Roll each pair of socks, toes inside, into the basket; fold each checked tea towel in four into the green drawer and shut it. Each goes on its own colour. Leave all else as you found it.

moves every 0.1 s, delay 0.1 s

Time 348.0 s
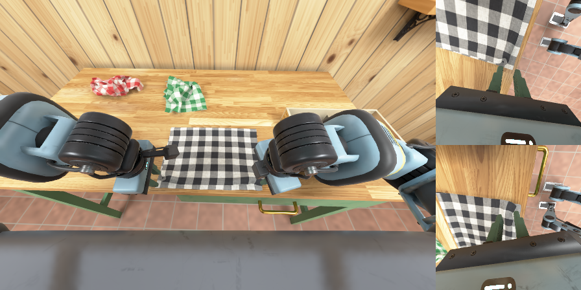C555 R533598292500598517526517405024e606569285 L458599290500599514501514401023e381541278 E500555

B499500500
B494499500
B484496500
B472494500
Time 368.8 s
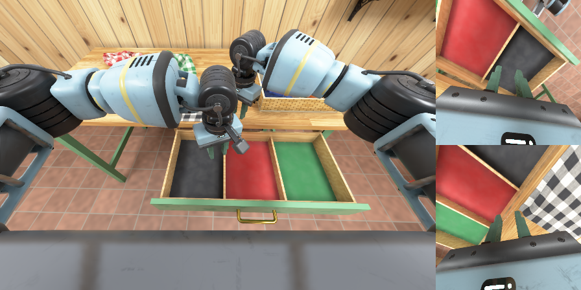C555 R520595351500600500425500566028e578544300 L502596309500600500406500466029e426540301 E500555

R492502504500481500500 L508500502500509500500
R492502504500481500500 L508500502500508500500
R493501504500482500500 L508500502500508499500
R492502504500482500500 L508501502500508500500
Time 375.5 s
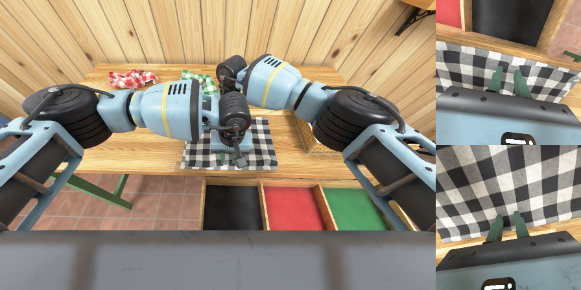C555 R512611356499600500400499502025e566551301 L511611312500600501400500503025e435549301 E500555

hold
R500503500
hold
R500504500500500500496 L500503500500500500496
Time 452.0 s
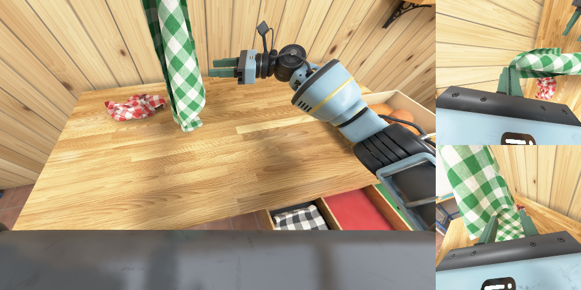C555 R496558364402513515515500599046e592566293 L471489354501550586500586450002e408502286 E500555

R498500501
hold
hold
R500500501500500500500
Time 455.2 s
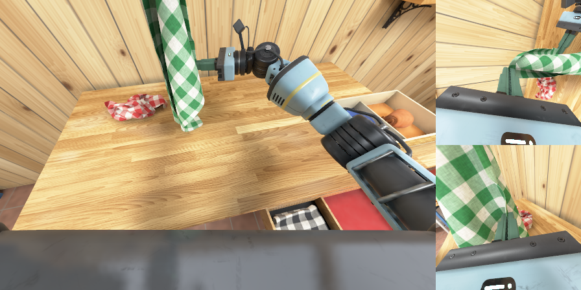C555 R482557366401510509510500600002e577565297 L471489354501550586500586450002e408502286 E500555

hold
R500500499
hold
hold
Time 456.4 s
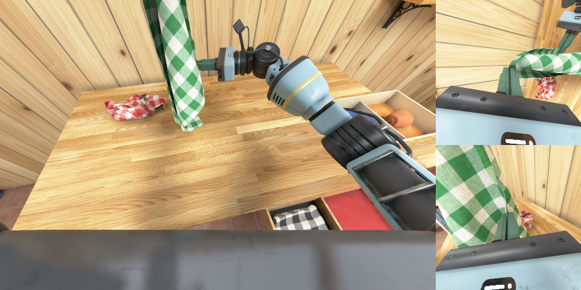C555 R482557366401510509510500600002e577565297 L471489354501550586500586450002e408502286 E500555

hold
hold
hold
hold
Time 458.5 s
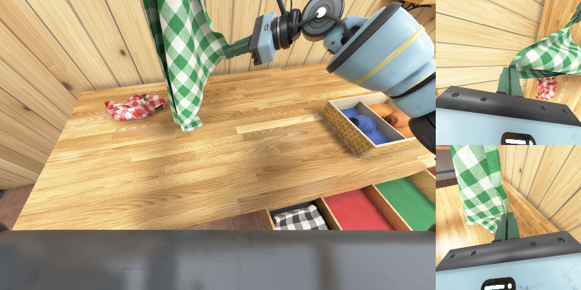C555 R509546364417544536524469592002e606543291 L471489355501550586500586450002e408502286 E500555

R523478496507506487500e513470490
R522477497507506487500e511472490
R522477497507506487500 L500501500
R523477496508507487500
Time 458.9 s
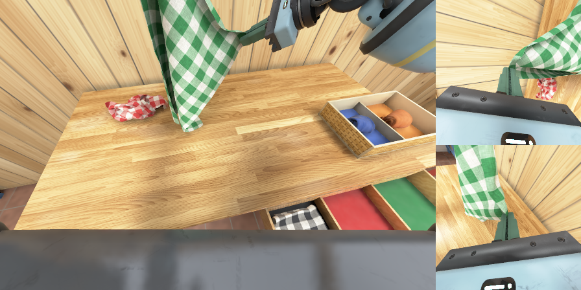C555 R519537362431554549525455586002e612531287 L470490356501550586500586450002e408503286 E500555

R522476495508507487500
R522477495507507487500 L500499499
R520475496507506488500
R517474496507506487500
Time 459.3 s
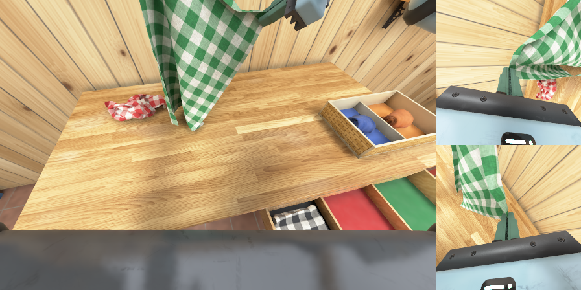C555 R529527361448559561523441577002e615521282 L470490355501550586500586450002e408503286 E500555

R515472496507507487500 L499500500
R512470495508507487500
R510470495508506487500
R509470495507506487500e491475494
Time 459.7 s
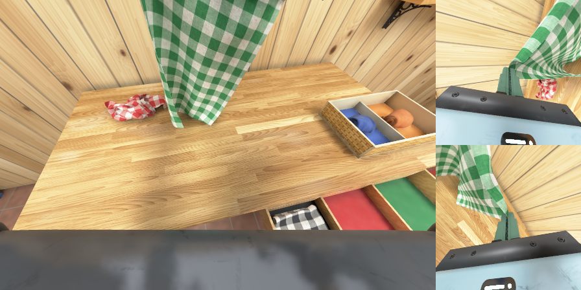C555 R536515359466560572518429568002e614512280 L470490355501550586500586450002e408503286 E500555

R509469496507507487500e489474493
R509468495507507487500e489479495 L499500500
R510468494508507487500e489486499
R509467493508506487500e488489501 L499500500
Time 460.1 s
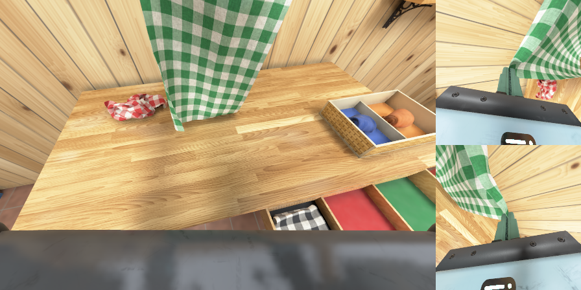C555 R540501356485557581509419559002e610501277 L470489355501550586500586450002e408502286 E500555

R508471495507506488500e487492503
R504481497504504493500e491495503
hold
hold
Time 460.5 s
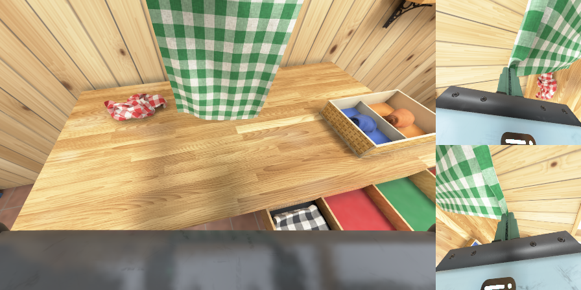C555 R543489354500550586500414550002e605498278 L469489355501550586500586450002e408502286 E500555

hold
hold
hold
R500500500501500499500
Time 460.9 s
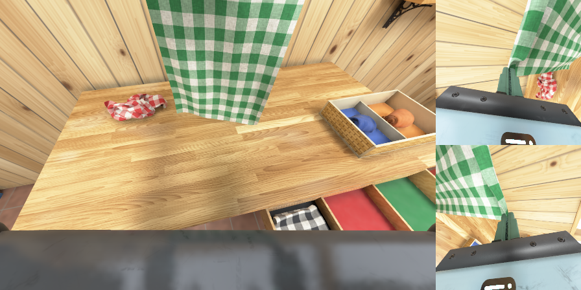C555 R543489354500550586500414550002e605498278 L470489355501550586500586450002e407502286 E500555

hold
R500500500500500500500
hold
hold
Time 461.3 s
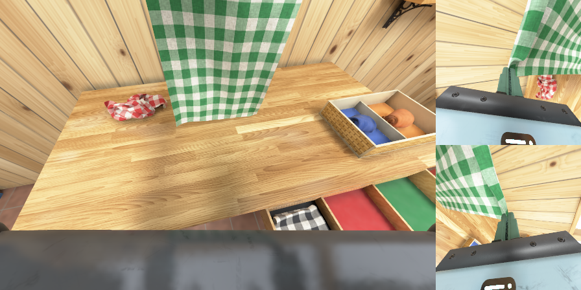C555 R543489354500550587500413550002e605498278 L470489355501550586500586450002e407502286 E500555

hold
hold
hold
hold
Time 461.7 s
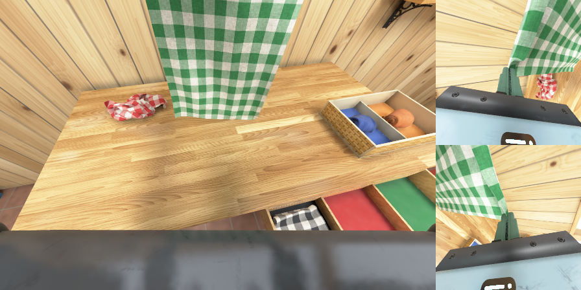C555 R543489354500550587500413550002e605498278 L470489355501550586500586450002e407502286 E500555

hold
hold
hold
hold
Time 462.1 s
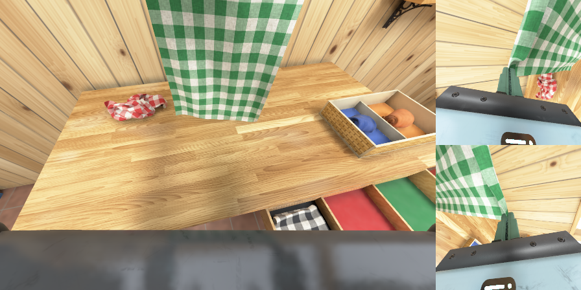C555 R543489354500550587500413550002e605498278 L470489355501550586500586450002e407502286 E500555

B499500500
B493500502
B484499505
L499498496 B473498509
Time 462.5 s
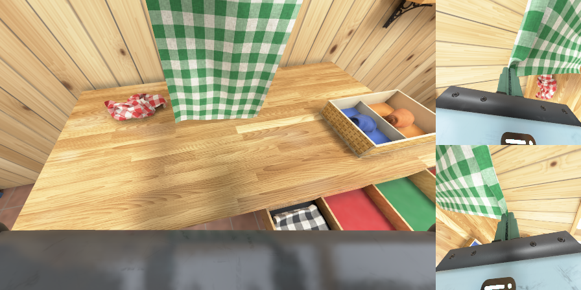C555 R543489354500550586500414550002e605498278 L469490355501551586500586449002e407502285 E500555

L500497495 B464497512
B456497514
R500499498 B449497516
B443496518
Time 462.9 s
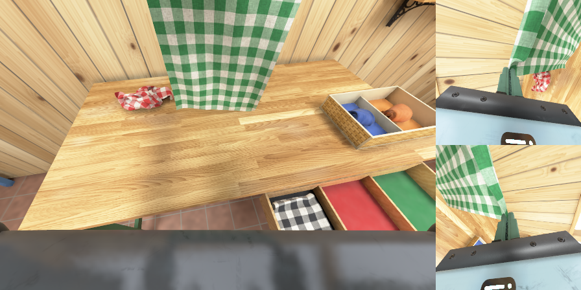C555 R543489354500550587500413550002e605498278 L469489355501550586500586450002e407502285 E500555

B438495520
B435495521
B433495521
B432495521
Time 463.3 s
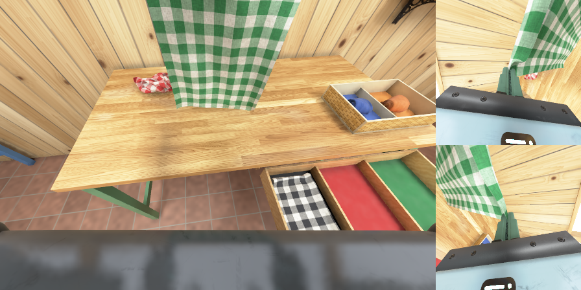C555 R543489354500550587500413550002e605498278 L469489355501550586500586450002e407502286 E500555

B433495521
B435495521
B438495520
B443496519
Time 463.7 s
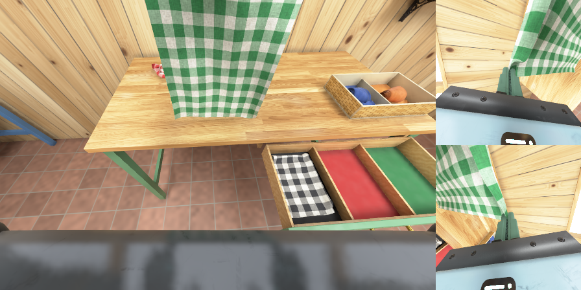C555 R543489354500550587500413550002e605498279 L469489355501550587500587450002e407502286 E500555

B449496516
B456497514
B464498511
B474498509
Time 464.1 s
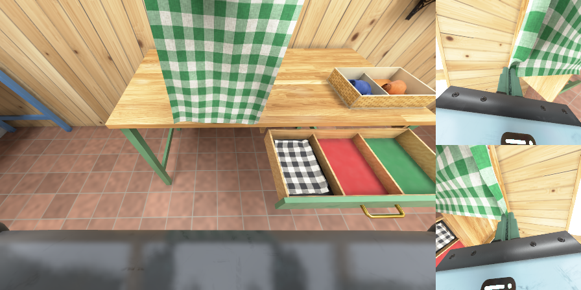C555 R543489354500550587500413550002e605498279 L469489355501550587500587450002e407503286 E500555

B483499506
B492500503
hold
hold
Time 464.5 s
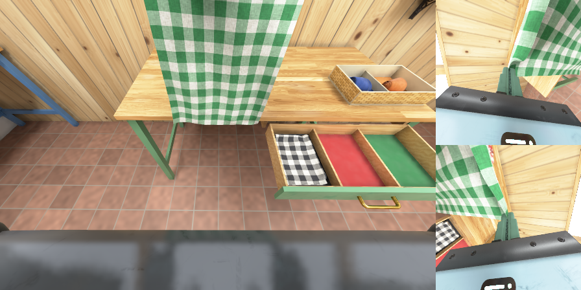C555 R543489354500550587500413550002e605498279 L469489355501550587500587450002e407503286 E500555

hold
hold
hold
hold
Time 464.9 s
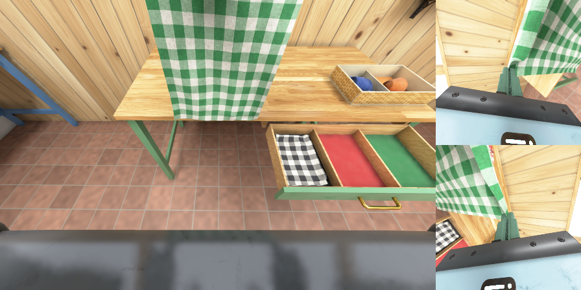C555 R543489354500550587500413550002e605498278 L469489355501550586500586450002e407502286 E500555

hold
hold
hold
hold
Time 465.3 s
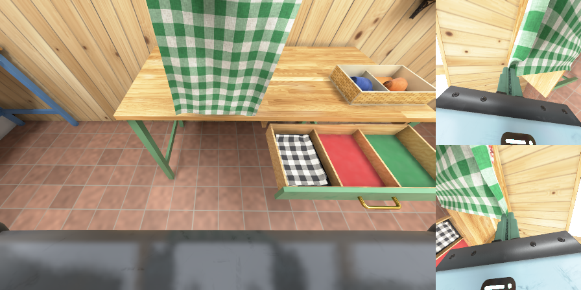C555 R543489354500550587500413550002e605498278 L469489355501550586500586450002e407502286 E500555

hold
hold
R497517501495500500500 L498517501495500500500
R494535501489500500500 L496534501489500500500
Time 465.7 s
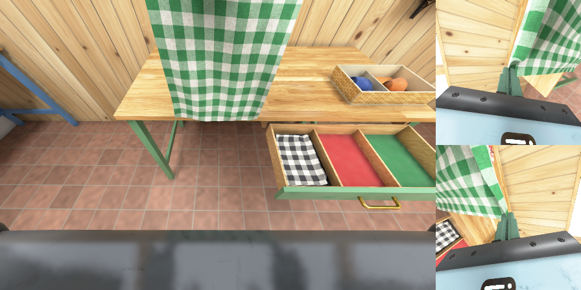C555 R543489354500550587500413550002e605498278 L469489355501550586500586450002e407502286 E500555

R494542502487499500500 L494541503487499500500
R495539502487499500500 L494539502487499500500
R497538501487500500500 L495538500487500500500
R496539499487500500500 L495538499487500500500
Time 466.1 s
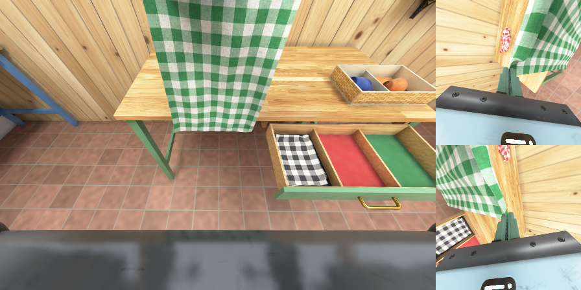C555 R541505354500564577500423564002e604502282 L467505356500565576500576435002e406508288 E500555

R496540500486500500500 L497540501486500500500
R498540502486500500500 L499541502486500500500
R499539503487500500500 L500541501487500500500
R499539502487500500500e496511507 L500540500487500500500
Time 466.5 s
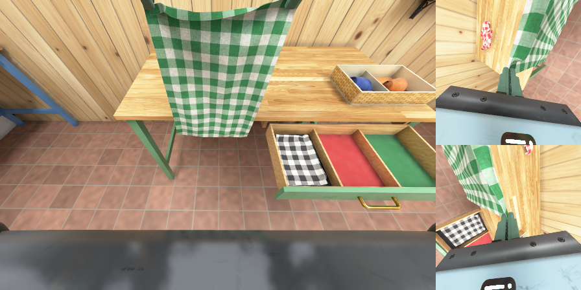C555 R539522355500578562500438578002e602508286 L466522356500579562500562421002e405515290 E500555

R499539500486500500500 L501538500487500500500
R500539499486500500500 L501538499486500500500
R501540500487500500500 L501539499486500500500
R500537502488500500500 L501537499488500500500
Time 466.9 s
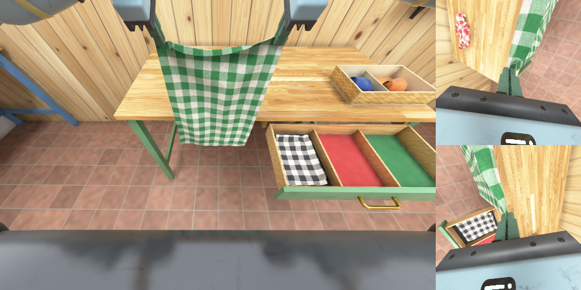C555 R539539355500589545500455589002e600514289 L466540356500589545500545411002e407522293 E500555

R500523501492500500500 L501523499492500500500
R500507500 L500508499
hold
hold
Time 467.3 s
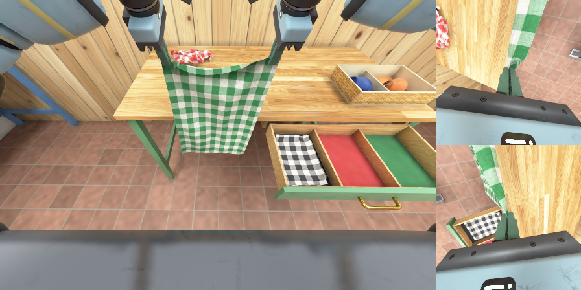C555 R539550355500594534500466594002e598518291 L467550356500594534500534406002e408526294 E500555

hold
hold
hold
hold
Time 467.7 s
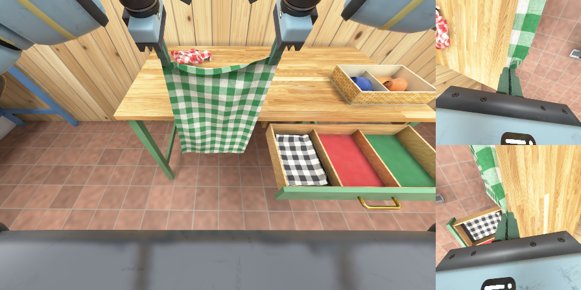C555 R539550356500594535500465594002e598518291 L467550356500594534500534406002e408526294 E500555

hold
hold
hold
hold
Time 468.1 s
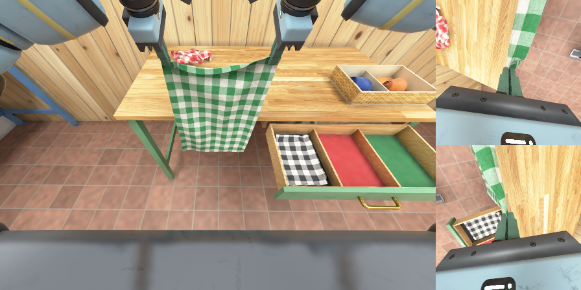C555 R539550356500594535500465594002e598518292 L466550356500594534500534406002e408526295 E500555

hold
hold
hold
hold
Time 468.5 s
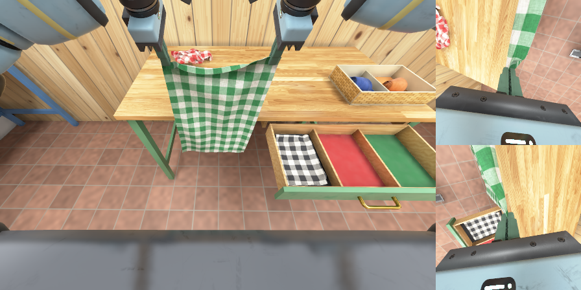C555 R539550356500594535500465594002e598518292 L466550356500594534500534406002e408526295 E500555

hold
hold
R503501503 L497499503
R505501506 L494498506
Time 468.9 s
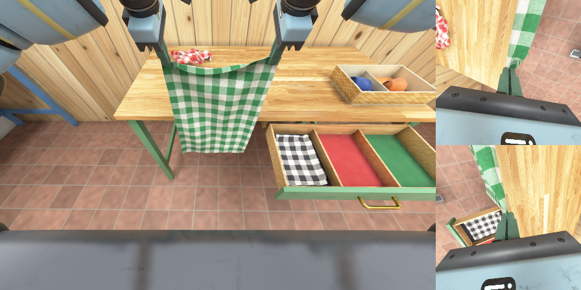C555 R539550356500594535500465594002e598518292 L466550356500594534500534406002e408526295 E500555

R504501505 L495499505
hold
L499500500501500501500
hold
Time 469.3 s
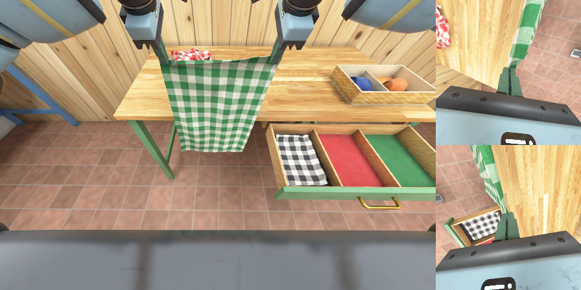C555 R541550357500594535500465594002e599519292 L465549357500594534500534406002e408526294 E500555

hold
hold
hold
B505500500
